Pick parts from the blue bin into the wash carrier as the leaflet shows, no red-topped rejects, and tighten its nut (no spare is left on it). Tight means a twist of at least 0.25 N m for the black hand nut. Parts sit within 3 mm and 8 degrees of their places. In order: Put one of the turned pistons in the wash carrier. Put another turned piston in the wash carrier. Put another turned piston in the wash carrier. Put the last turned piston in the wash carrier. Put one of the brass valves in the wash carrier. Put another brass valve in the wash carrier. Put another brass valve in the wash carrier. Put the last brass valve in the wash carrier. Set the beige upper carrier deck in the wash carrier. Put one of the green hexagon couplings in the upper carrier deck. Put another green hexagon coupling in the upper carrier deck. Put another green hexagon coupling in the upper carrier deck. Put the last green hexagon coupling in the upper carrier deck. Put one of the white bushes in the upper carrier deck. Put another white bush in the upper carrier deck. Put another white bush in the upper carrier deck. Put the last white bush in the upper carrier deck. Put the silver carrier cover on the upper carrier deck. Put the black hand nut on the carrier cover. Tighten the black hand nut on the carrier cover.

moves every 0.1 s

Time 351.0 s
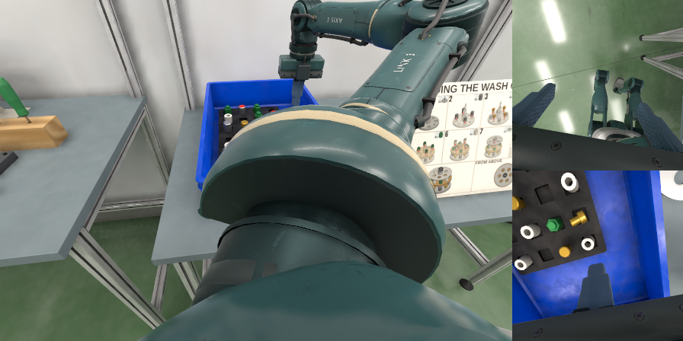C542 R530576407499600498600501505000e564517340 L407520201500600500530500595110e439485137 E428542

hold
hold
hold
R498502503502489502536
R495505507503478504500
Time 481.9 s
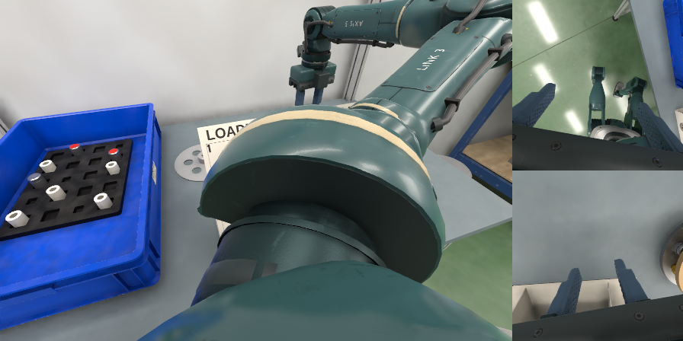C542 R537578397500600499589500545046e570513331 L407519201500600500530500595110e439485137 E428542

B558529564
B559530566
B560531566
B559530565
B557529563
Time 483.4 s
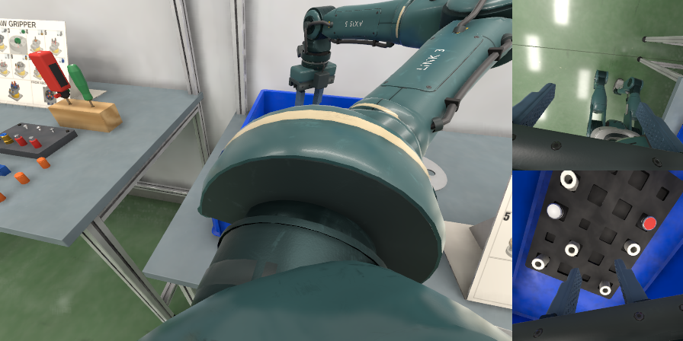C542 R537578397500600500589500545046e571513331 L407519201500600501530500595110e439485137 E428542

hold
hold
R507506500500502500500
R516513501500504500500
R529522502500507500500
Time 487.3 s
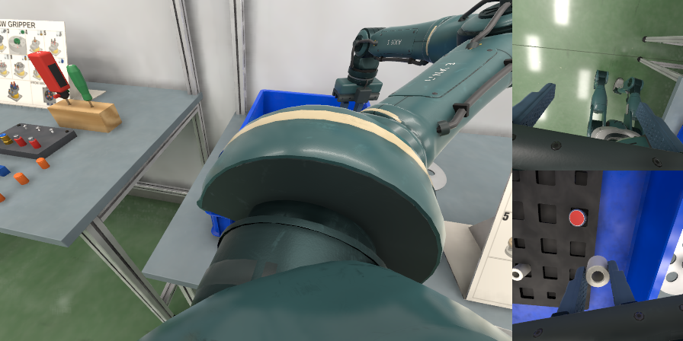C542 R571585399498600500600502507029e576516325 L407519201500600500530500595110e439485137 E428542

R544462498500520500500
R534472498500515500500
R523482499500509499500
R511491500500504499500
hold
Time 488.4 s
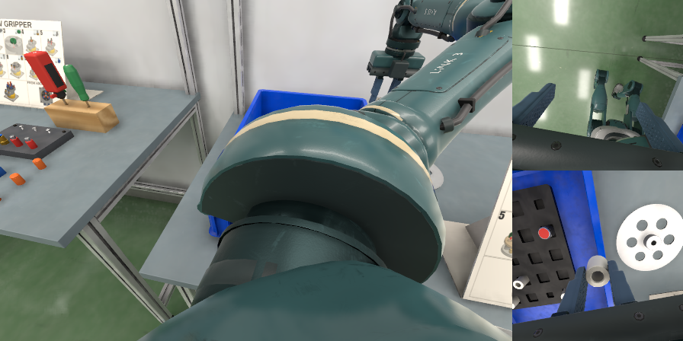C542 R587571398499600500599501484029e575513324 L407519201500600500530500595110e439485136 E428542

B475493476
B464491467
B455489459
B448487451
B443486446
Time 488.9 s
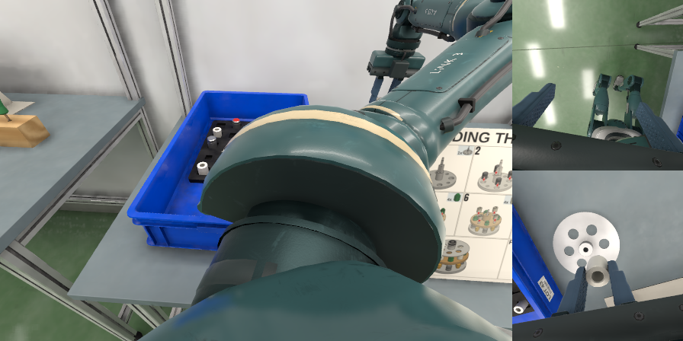C542 R587572398499600500599501483029e570513325 L407519201500600500530500595110e438485135 E428542

R501500500 B439485443
B436485440
B436485439
B437486441
B441486444
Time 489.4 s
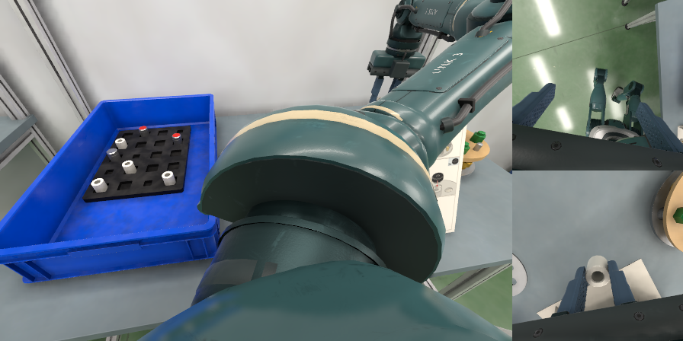C542 R587572398498600500599502483029e570513325 L407519201500600500530500595110e438485135 E428542

B445487448
B452488455
B460490462
B470492471
B479494480
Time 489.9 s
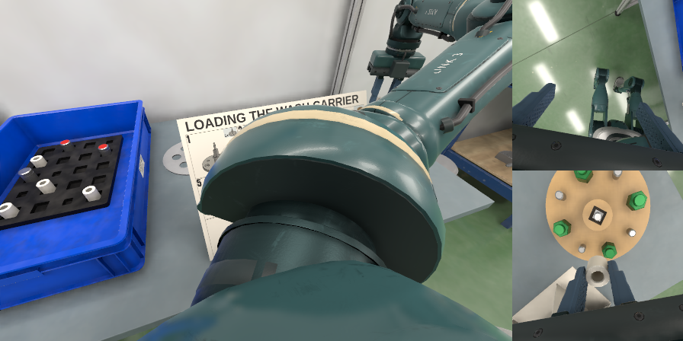C542 R587572398498600500599502483029e573513325 L407519201500600500530500595110e438485136 E428542

B490497490
hold
hold
hold
hold
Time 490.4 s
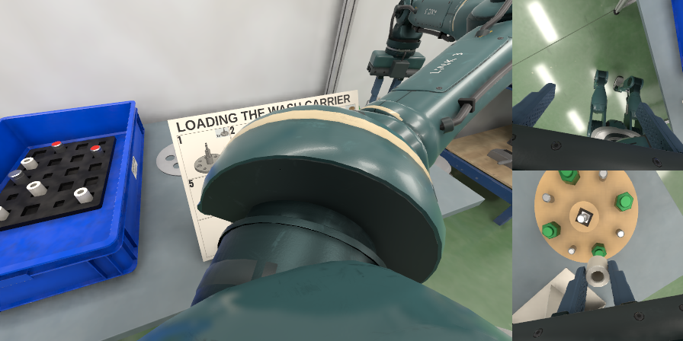C542 R587572398499600500599501483029e575513324 L407519201500600500530500595110e439485137 E428542

hold
hold
R501501500
R507506501500502500500
R514512502500504500500
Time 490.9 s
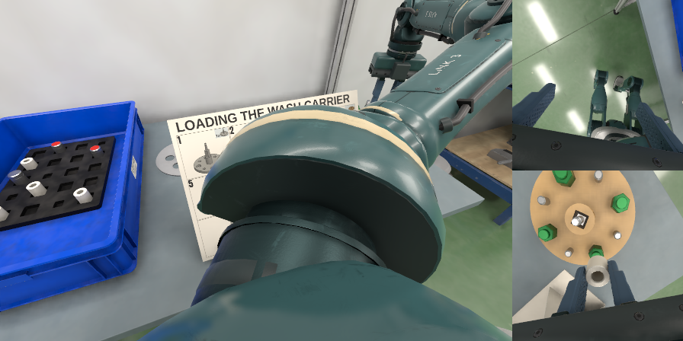C542 R589573399499600500598501481029e575514325 L407519201500600500530500595110e439485137 E428542

R523520503500507499500
R529526504499509499500
R526523503499508499500
R518516502500505499500
R510508501500503499500
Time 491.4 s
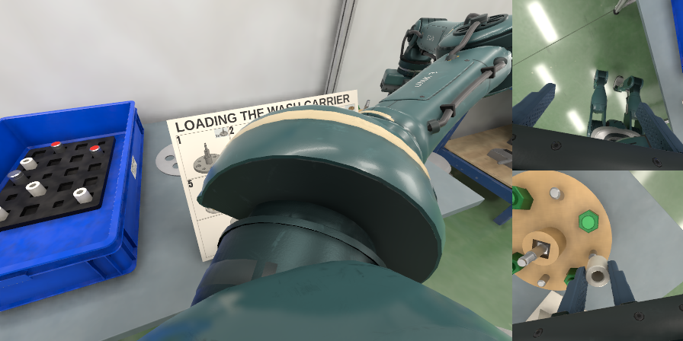C542 R601584400500600500595500469029e575522330 L407519201500600500530500595110e439485137 E428542

R503502500500501499500
R500500500
hold
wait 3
R499500501
hold
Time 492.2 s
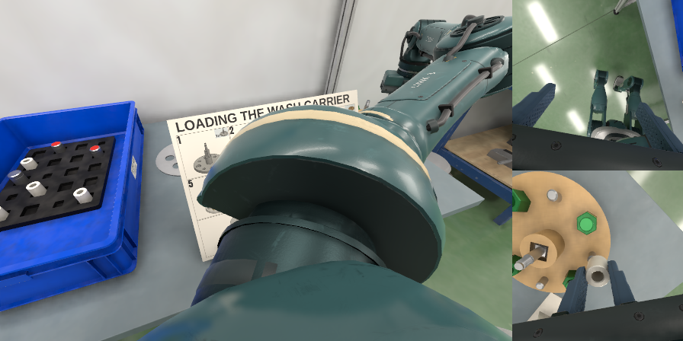C542 R601584401500600499595499469029e574523331 L407519201500600500530500595110e439485137 E428542

hold
hold
R498500501501500501500
R497501502501500502500
R497502503
R497505503
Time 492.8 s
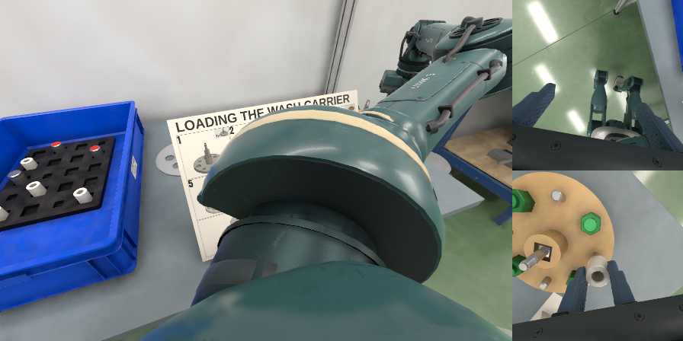C542 R600585401499600500595501469029e574523331 L407519201500600500530500595110e439485137 E428542

R498507502
R499508501501500500500
R499508500
R500508500
R500508500
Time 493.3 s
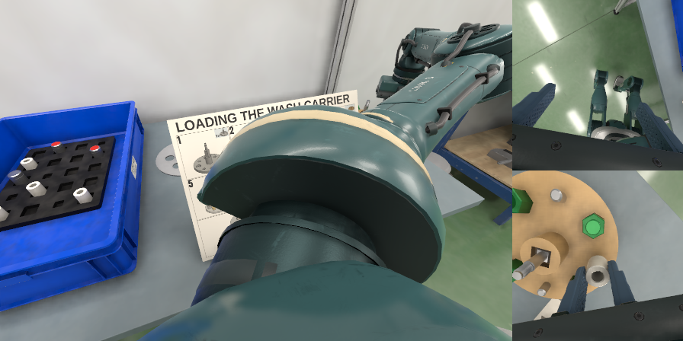C542 R599589402499600501595502469029e575525331 L407519201500600500530500595110e439485137 E428542

R500508500
R499508499
R499507499
R500504500
R500501500
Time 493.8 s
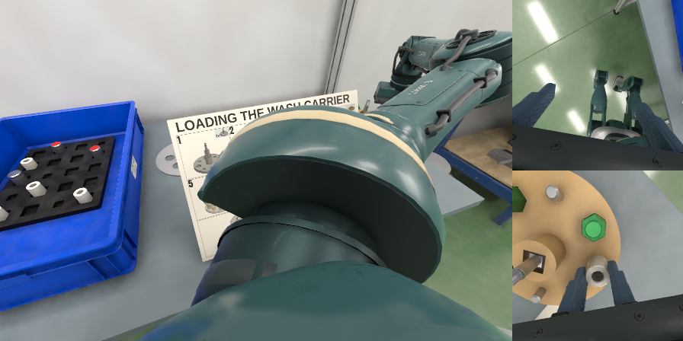C542 R599593402499600501595502469029e575527331 L407519201500600500530500595110e439485137 E428542

hold
hold
R500501500500500500511
hold
hold
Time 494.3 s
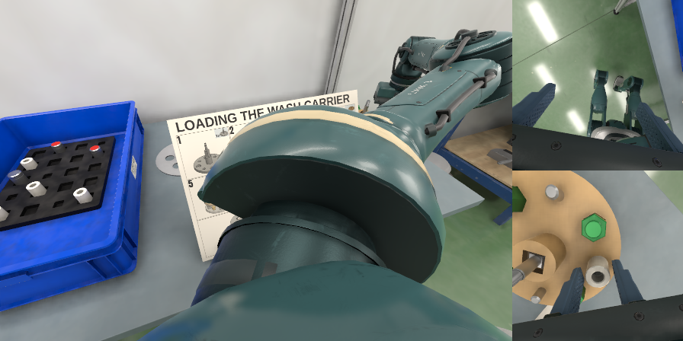C542 R599593402499600501595502469040e575527331 L407519201500600500530500595110e439485137 E428542

hold
R500494500
R499485500
R491477497499497500500
R477473493499491499500
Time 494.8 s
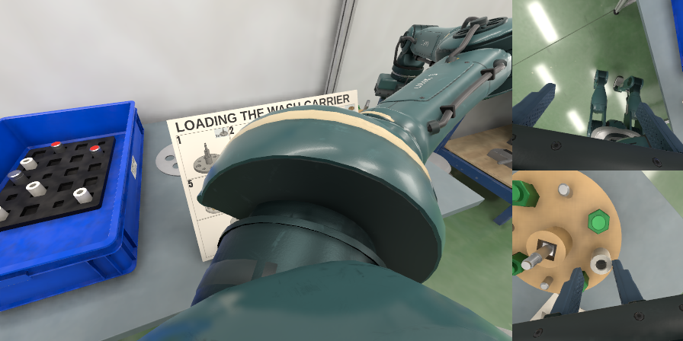C542 R596586401499600500596501472040e575523330 L407519201500600500530500595110e439485137 E428542

R471474492499489499507
R475480493500491499500
R483489496500494500500
R493495498
hold
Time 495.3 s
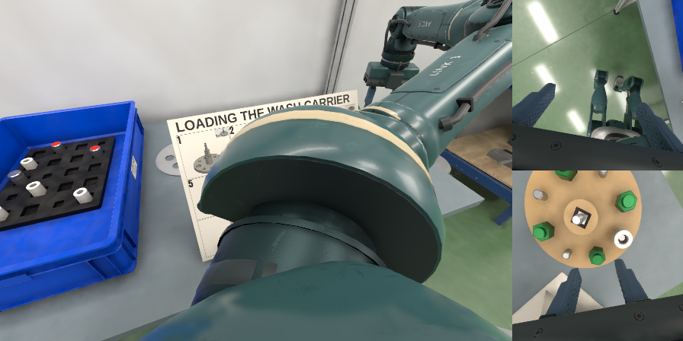C542 R587578398500600500599500484047e576514324 L407519201500600500530500595110e439485137 E428542

hold
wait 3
B502501501
B508504502
R499500500 B516508504
B524512506
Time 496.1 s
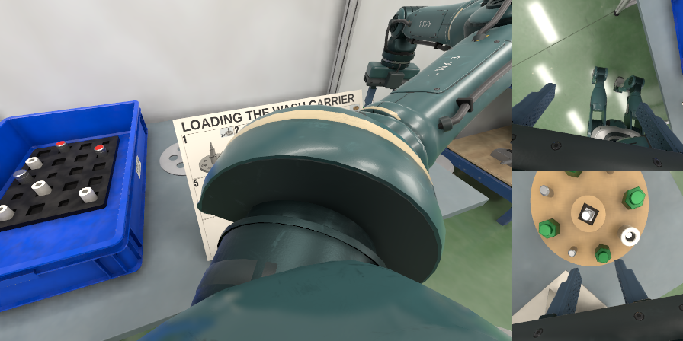C542 R587578398500600500599500484047e575514324 L407519201500600500530500595110e439485137 E428542

B531515508
B538519510
B544523512
B550525514
B554527515
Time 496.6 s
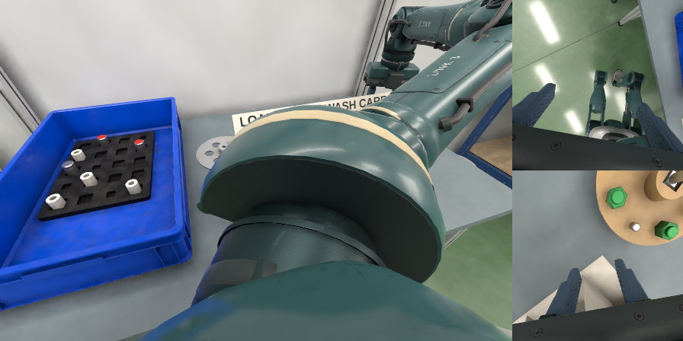C542 R587578398500600500599500484047e576514324 L407519201500600500530500595110e439485137 E428542

B557529515
B559530515
B561531516
B561531517
B560531517
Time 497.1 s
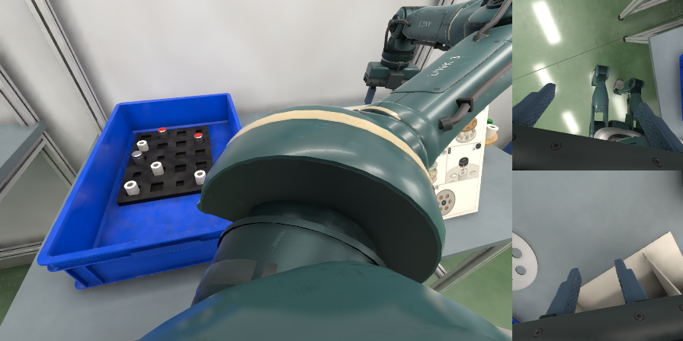C542 R587578398500600500599500484047e576514324 L407519201500600500530500595110e439485137 E428542

B558530516
B555528515
B552526514
B547524512
B540521510
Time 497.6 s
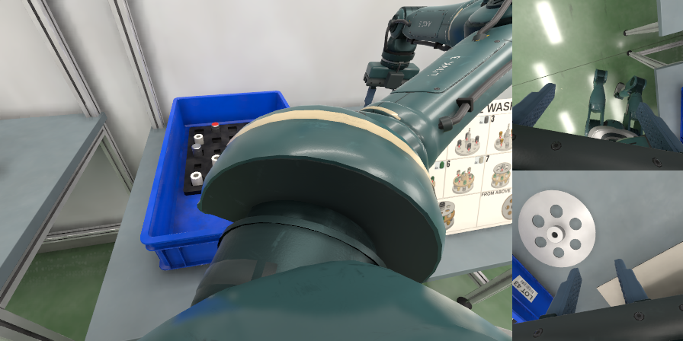C542 R587578398500600500599500484047e576514324 L407519201500600500530500595110e440485137 E428542

B534517509
B527513508
B519509506
B511506503
hold
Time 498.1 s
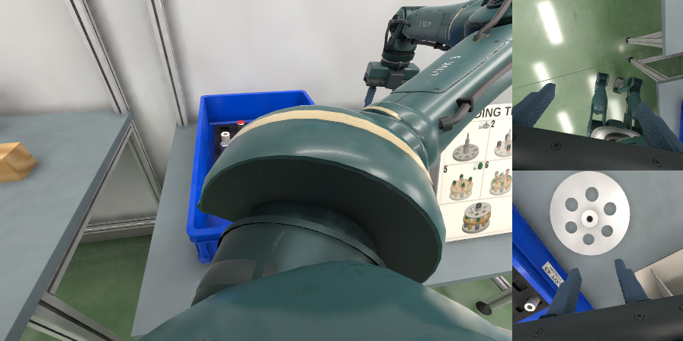C542 R587578398500600500599500484047e576514324 L407519201500600500530500595110e440485137 E428542

hold
hold
hold
hold
R491501496500497500500
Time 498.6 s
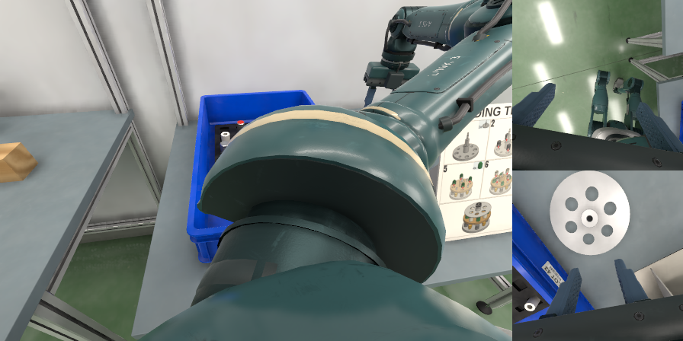C542 R587578398500600500599500484047e576514324 L407519201500600500530500595110e439485137 E428542

R480503492500493500500
R465505487500487500500
R451507482500482500500
R443508478500479500500
R439508476500478500500e502494491
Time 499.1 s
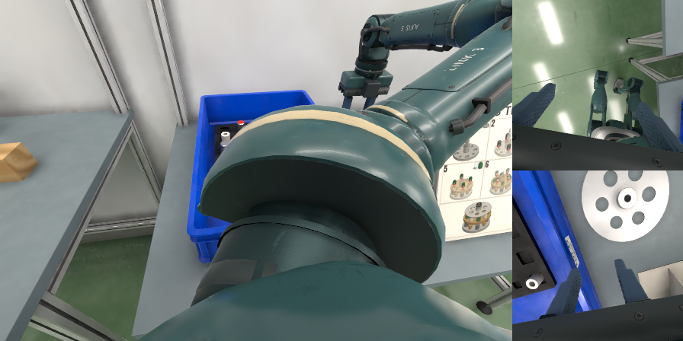C542 R566581390501600500599499511047e577509318 L407519201500600500530500595110e439485137 E428542

R437509476500477501500
R439510476499477501500
R440514477499478500500
R444519479500480500500
R459527484500485501500
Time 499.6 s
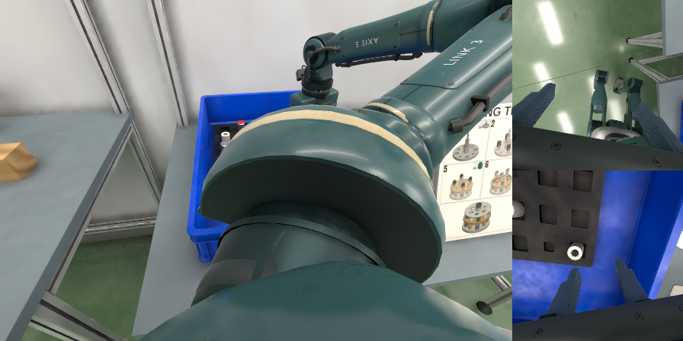C542 R533588377501600500587499550047e575507320 L407519201500600500530500595110e439485137 E428542

R474533490499490501500e496512517
R486532495499495501500
R494525498
R498513499
hold
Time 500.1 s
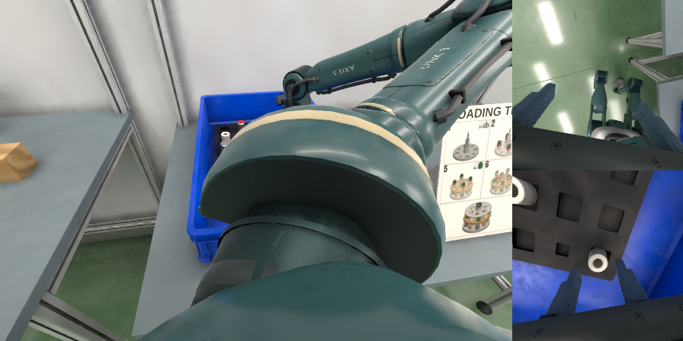C542 R526602374500600500582500558047e573512327 L407519201500600500530500595110e439485137 E428542

hold
R501500500
hold
R500505500
R501513500
R501519500
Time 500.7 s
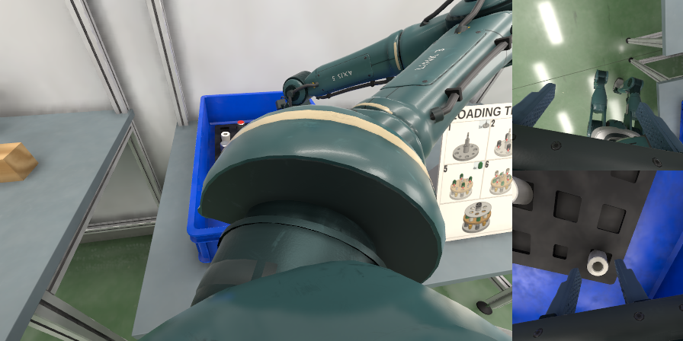C542 R526606374500600500582500558047e572512328 L407519201500600500530500595110e439485137 E428542

R500520500
R500516500500500501460
R500507500500500501460
R500501500500500500460
R500500500500499500463
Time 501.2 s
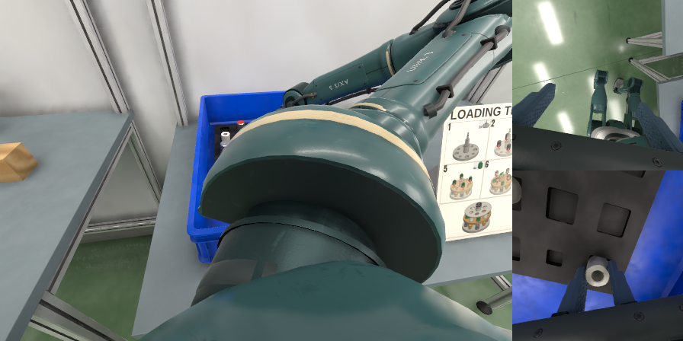C542 R526611374500600500582500558028e571514331 L407519201500600500530500595110e439485137 E428542

hold
R500500500500500500500
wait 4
R501500500
hold
hold
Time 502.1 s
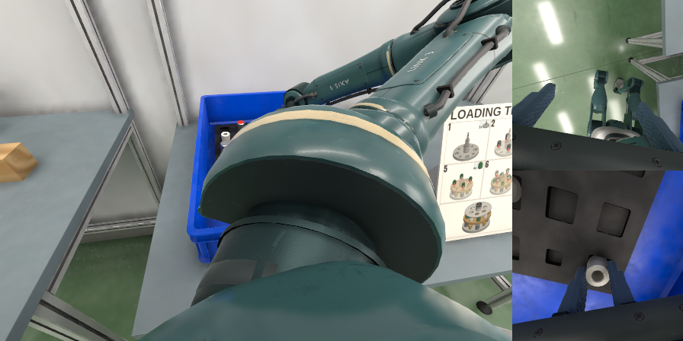C542 R526611374500600499581501558028e571514331 L407519201500600500530500595110e439485137 E428542

hold
R501490500
R502477502500501500500e506496490
R508462506500504499500e508493484
R516452512500507499500
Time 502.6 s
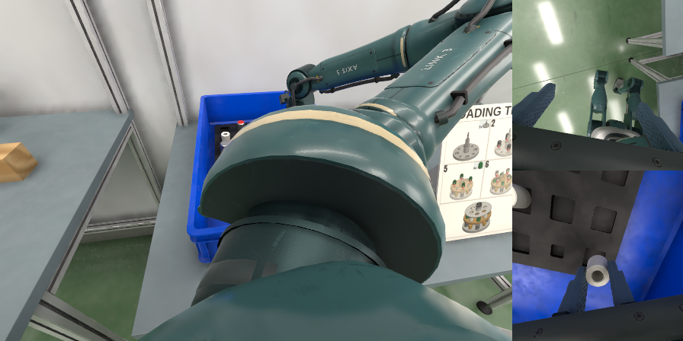C542 R529599376500600500584500555028e573512327 L407519201500600500530500595110e439485137 E428542

R527450520500511500500
R536452528500515500500
R539457531500517500500
R538462530500517500500e498497502
R530472523500513500500
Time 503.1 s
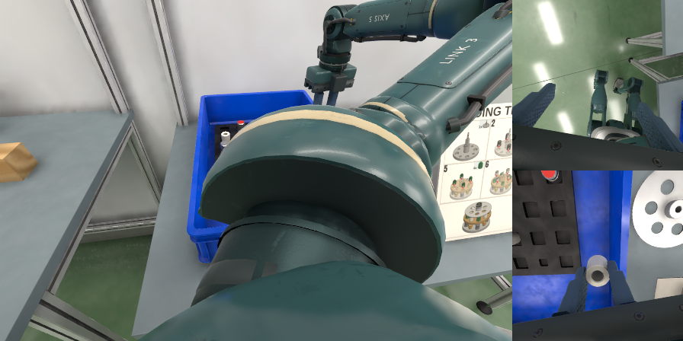C542 R548575391499600500596501529028e574507321 L407519201500600500530500595110e439485137 E428542

R520482515500509499500
R509492507
hold
R501500501
hold
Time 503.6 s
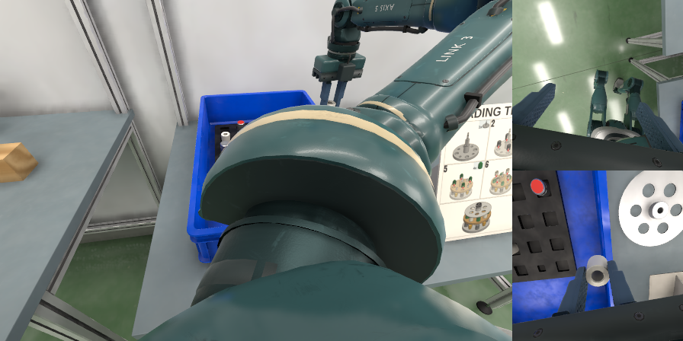C542 R551572394500600500597500524028e573507323 L407519201500600500530500595110e439485137 E428542

R500500500
B499500500
B496498499
B490494498
B483491496
B476487494
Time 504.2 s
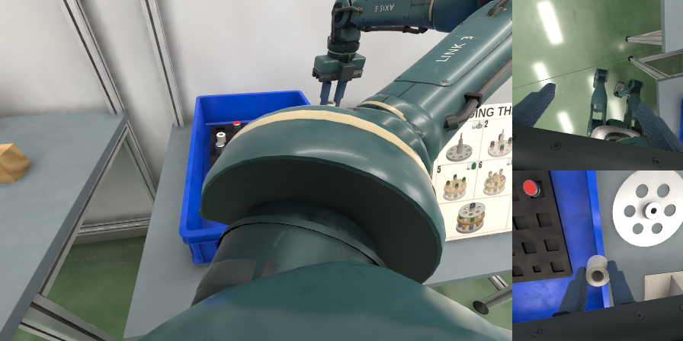C542 R551572394500600500597500524028e573507323 L407519201500600500530500595110e440485137 E428542

B469484493
B463480492
B457478490
B452475489
B448473488
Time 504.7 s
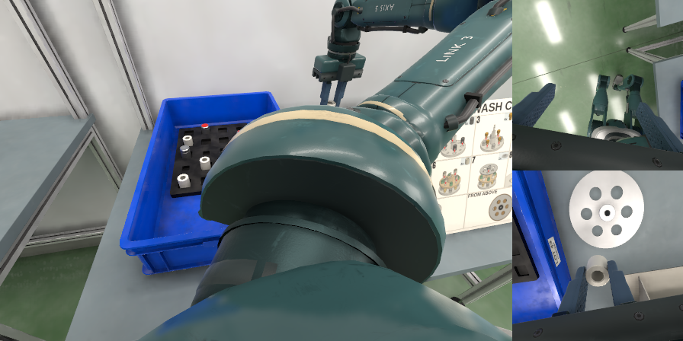C542 R551572394500600500597500524028e573507323 L407519201500600500530500595110e439485137 E428542

B445471487
B441470486
B439469486
B439468486
B438468486
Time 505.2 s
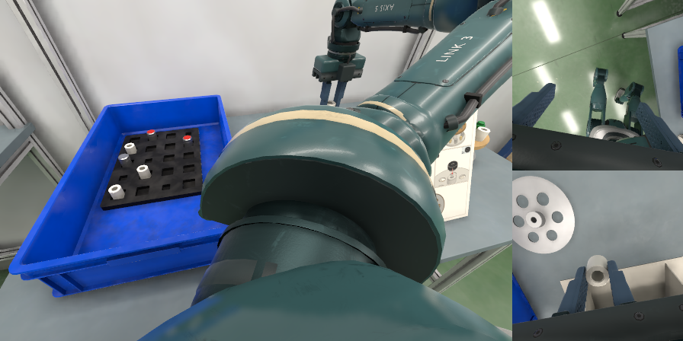C542 R551572394500600500597500524028e573507323 L407519201500600500530500595110e439485137 E428542

B438468486
B440469486
B442470487
B445471487
B448472488
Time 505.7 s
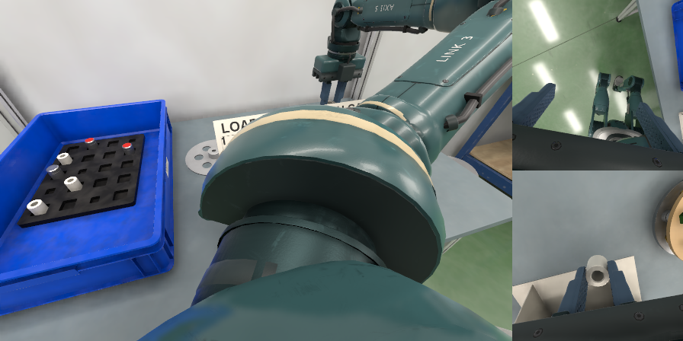C542 R551572394500600500597500524028e573507323 L407519201500600500530500595110e439485137 E428542

B452475489
B458478490
B463481491
B469484493
B476487495
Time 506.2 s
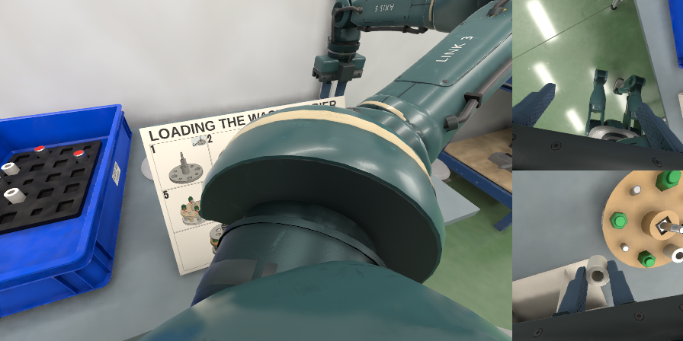C542 R551572394500600499597500524028e573507323 L407519201500600500530500595110e439485137 E428542

B483490496
B490494497
hold
hold
R499500500
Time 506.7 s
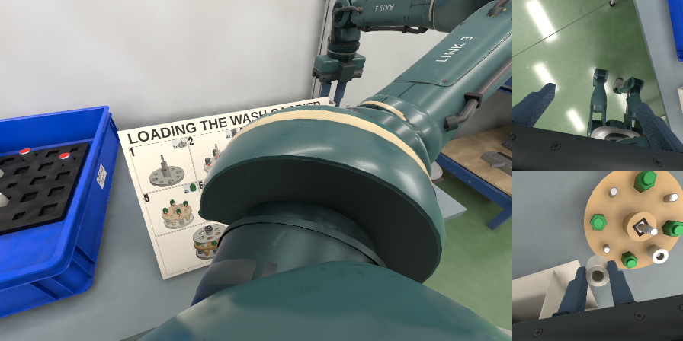C542 R551572394500600500597500524028e573507323 L407519201500600500530500595110e439485137 E428542

R502506500500501500500
R505512499500502500500
R508520499500503500500
R510525499501503500500
R509523499501503500500
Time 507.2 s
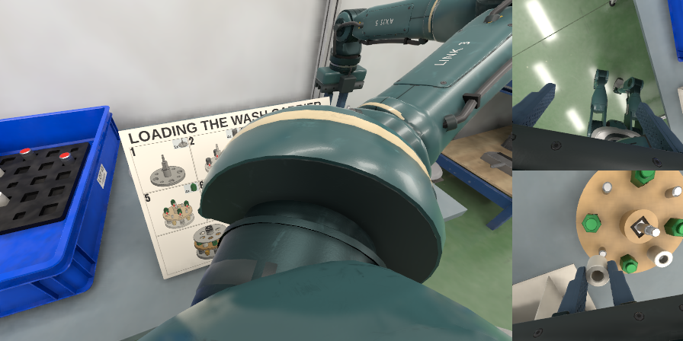C542 R554580393500600500598500520028e574509323 L407519201500600500530500595110e439485137 E428542

R506516500
R503508500500501500500
hold
hold
R500502501
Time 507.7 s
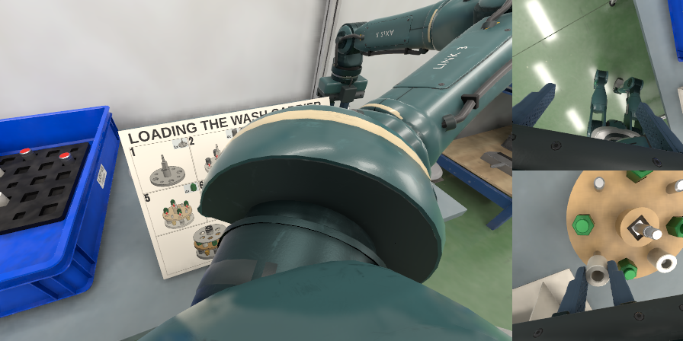C542 R556585393500600500598500518028e575510323 L407519201500600500530500595110e439485137 E428542

R500505503499500501500
R500508502
R500510500
R500510500
R500510500
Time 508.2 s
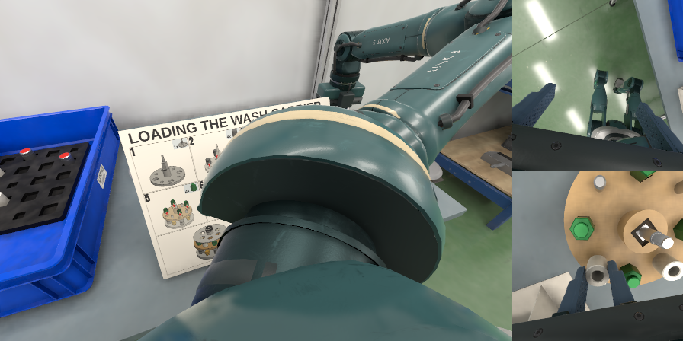C542 R556589394499600499598501518028e575512325 L407519201500600500530500595110e439485137 E428542

R500511499
R500510499
R500506499
hold
hold
R500501500500500500511
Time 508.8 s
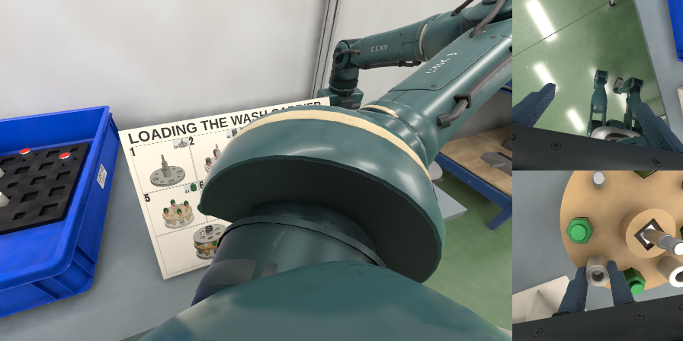C542 R556593394499600500598501518028e575513325 L407519201500600500530500595110e439485137 E428542

hold
R500500500
hold
R499495500
R499487500
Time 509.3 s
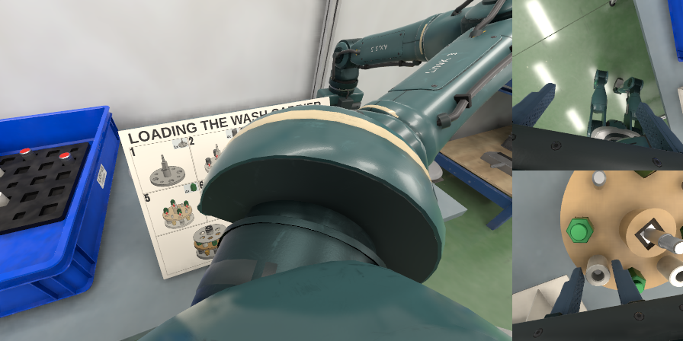C542 R556592394499600500598501518039e575513325 L407519201500600500530500595110e439485137 E428542

R494478501500499500500e500495497
R486470503e497493499
R473471505500497500507
R458480507500495499500
R449491509500495499500
